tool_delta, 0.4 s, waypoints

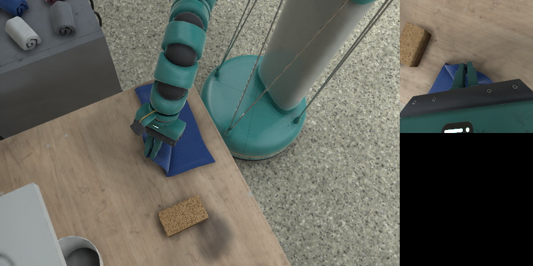R -72 887 271, -25 86 -44, -88 -2 47, 6. Camera 938, 5 94 34, 100 -6 0

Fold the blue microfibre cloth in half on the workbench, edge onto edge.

R503464466485506523501
